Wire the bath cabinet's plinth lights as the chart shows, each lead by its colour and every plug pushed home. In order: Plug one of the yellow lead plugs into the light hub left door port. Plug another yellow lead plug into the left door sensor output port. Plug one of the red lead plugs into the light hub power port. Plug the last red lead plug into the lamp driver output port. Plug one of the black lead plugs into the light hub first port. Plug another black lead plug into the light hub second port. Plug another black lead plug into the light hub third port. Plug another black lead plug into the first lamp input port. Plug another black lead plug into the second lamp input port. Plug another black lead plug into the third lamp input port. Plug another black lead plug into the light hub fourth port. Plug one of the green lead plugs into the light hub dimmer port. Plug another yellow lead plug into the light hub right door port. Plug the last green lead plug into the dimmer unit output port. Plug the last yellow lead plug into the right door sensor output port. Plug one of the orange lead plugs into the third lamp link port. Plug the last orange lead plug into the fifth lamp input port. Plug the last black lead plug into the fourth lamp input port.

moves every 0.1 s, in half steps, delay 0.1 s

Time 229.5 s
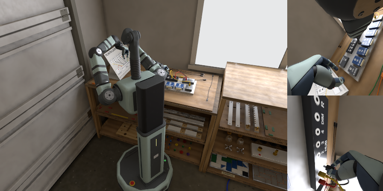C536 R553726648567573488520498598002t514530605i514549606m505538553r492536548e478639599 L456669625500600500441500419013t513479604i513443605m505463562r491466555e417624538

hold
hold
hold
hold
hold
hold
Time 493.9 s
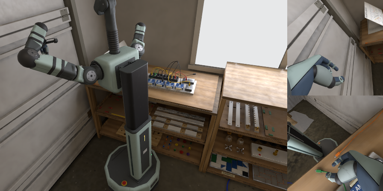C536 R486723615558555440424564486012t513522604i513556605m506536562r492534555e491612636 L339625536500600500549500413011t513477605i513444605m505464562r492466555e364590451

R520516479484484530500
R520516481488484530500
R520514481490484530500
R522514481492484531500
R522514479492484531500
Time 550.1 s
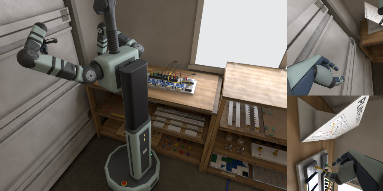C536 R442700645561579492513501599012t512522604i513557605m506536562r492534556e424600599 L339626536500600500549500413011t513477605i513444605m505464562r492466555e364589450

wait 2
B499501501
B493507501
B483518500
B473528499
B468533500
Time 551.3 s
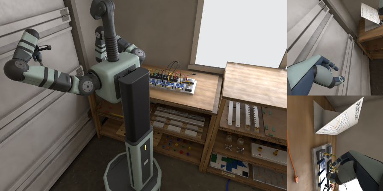C536 R444699618561579493512500599012t512522604i513557605m506536562r492534556e426600574 L341625508500600502549501413011t513477605i513444605m505464562r492466555e366589426

hold
hold
hold
hold
hold
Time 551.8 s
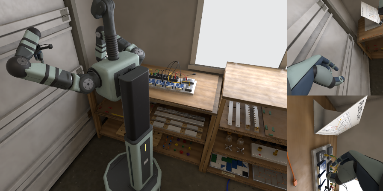C536 R444701621561579492513501599012t512522604i513557605m506536562r492534556e426600574 L341626512500600500549500413011t513477605i513444605m505464562r492466555e366589426

hold
hold
hold
R505504493494496499500
R506508487488494498500
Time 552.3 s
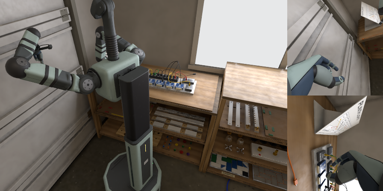C536 R444701621561579492513501599012t512522604i513557605m506536562r492534556e426600574 L340626512500600500549500413011t513477605i513444605m505464562r492466555e366589426

R508516485479490497500
R510524485473488497500
R512526486469486496500
R512524484467484496500
R512524482467484496500
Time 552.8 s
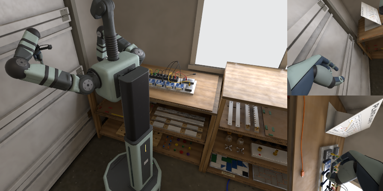C536 R445705617565574483503520598012t512522604i513557605m506536562r492534556e428600578 L340626511500600500549500413011t513477605i513444605m505464562r492466555e366589426

R512524480467484494500
R510524481467484494500 L504498498
R508524483467484496500
R508520485467482498500
R506518487468480500500
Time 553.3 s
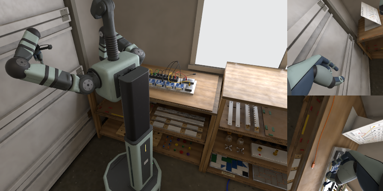C536 R448712612571564472491549587012t512522604i513557605m506536562r492534556e430602583 L340625511500600500549500413011t513477605i513444605m505464562r492466555e366589426

R506516487468482502500
R506514487468482502500
R506514485470480502500
R508514485470480502500
R508514487468480502500
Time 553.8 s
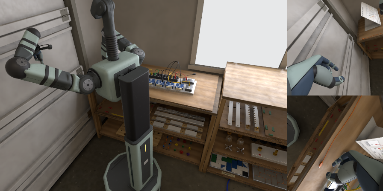C536 R449716608577555467476571566012t512522604i513557605m506536562r492534556e434604588 L340625511500600500549500413011t513477605i513444605m505464562r492466555e366589426

R507512489468482502500
R507512491468482504500
R509510495470480506500
R508510497470478506500
R508510497471480508500
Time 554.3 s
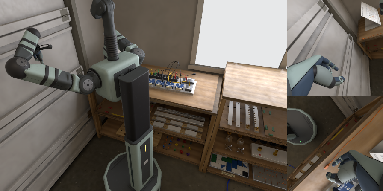C536 R450719606581548467464586537012t512522604i513557605m506536562r492534556e436607592 L340625511500600500549500413011t513477605i513444605m505464562r492466555e366589426

R508510497471480510500
R508510497471480510500
R508510497471478508500
R510510497471478508500
R508508497471480510500
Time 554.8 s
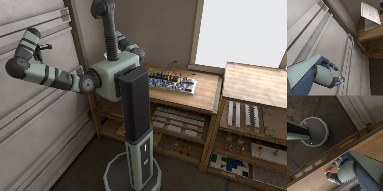C536 R452722605584546471453588504012t512522604i513557605m506536562r492534556e439611597 L340625511500600500549500413011t513477605i513444605m505464562r492466555e366589426

R508508497471480510500
R510508497473478511500
R510508499473478513500
R510508499473478513500
R510508503473478513500
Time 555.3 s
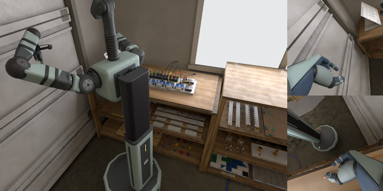C536 R454724605585547475447580472012t512522604i513557605m506536562r492534556e442616600 L340625511500600500549500413011t513477605i513444605m505464562r492466555e366589426

R512508502473480513500
R513508504474480515500
R515510506474478515500
R515510506474478515500
R515508504474480515500
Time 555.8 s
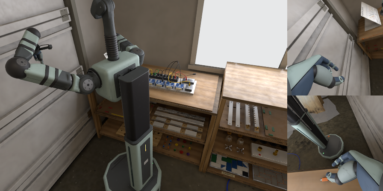C536 R456727606582553480446562443012t512522604i513557605m506536562r492534556e444622603 L340625511500600500549500413011t513477605i513444605m505464562r492466555e366589426

R515508504474478515500
R515508506476478517500
R515508506476480519500
R517506506476480519500
R519506506476480519500
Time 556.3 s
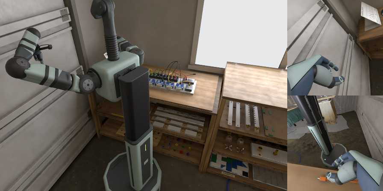C536 R460730608576563482452535419012t512522604i513557605m506536562r492534556e449631607 L340625511500600500549500413011t513477605i513444605m505464562r492466555e366589426

R519508508476478519500
R519508506476478519500
R517508506478480517500
R515506506480484517500
R513502504484486514500
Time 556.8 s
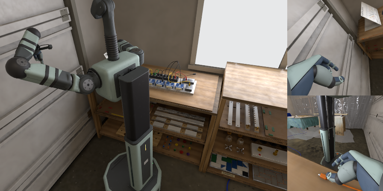C536 R464732610569571482464511407012t512522604i513557605m506536562r492534556e452636608 L341625511500600500549500413011t513477605i513444605m505464562r492466555e366589426

R512500502489490509500
R506500501495494505500
hold
hold
hold
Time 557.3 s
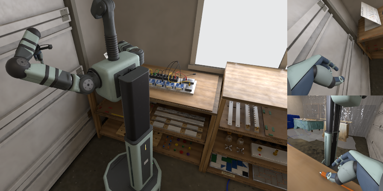C536 R466733611564574481471500404012t512522604i513557605m506536562r492534556e454639609 L341625511500600500549500413011t513477605i513444605m505464562r492466555e366589426

hold
hold
R499498496
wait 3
R506508497500502500500
R508518497
